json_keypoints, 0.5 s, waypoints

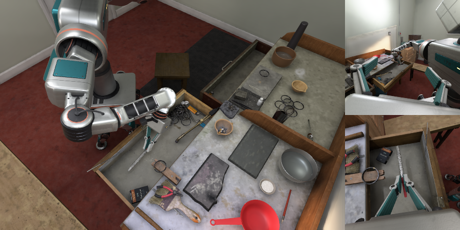R 333 -605 125, -36 -38 -85, -73 68 1, 8. L 444 71 488, -22 -97 -7, -96 22 -19, 144. Camera 396 -1033 1007, 6 56 -83, 99 -10 1
{"right": {"points": [376.6, -559.3, 227.1, 343.5, -614.7, 124.9, 322.8, -595.4, 125.1]}, "left": {"points": [469.3, 188.3, 495.5, 365.2, 89.7, 471.9, 521.9, 53.0, 503.4]}}

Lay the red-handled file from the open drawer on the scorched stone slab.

{"right": {"points": [465.5, -594.8, 282.6, 438.7, -653.5, 180.7, 418.7, -639.5, 180.8]}, "left": {"points": [469.2, 188.3, 495.5, 365.1, 89.7, 471.8, 521.8, 53.1, 503.4]}}
